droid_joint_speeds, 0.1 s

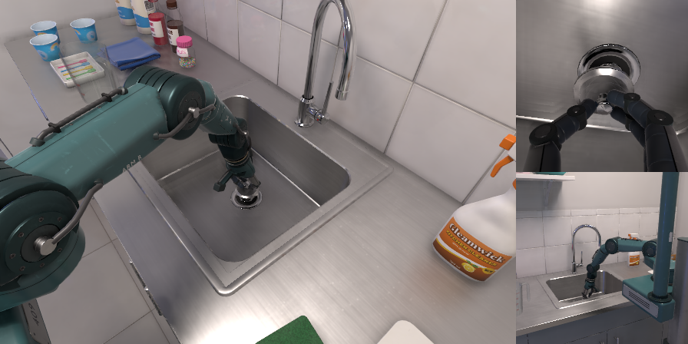R joints 14 -39 85 59 -7 21 -75, 615 147 813, 25 6 -97, -27 96 -1, 11, tips 0 -13 122, 10 12 123, -10 14 123. Torso joints 796. Camera 271 -313 1460, 44 53 -72, 78 -63 1

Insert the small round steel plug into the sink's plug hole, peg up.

[-0.29, 0.33, 0.46, -0.51, 0.05, 0.05, -0.09, 1.00, 0.000, 0.000, 0.000, 0.000, 0.000, 0.000, 0.000, 0.000, 0.000, 0.000]
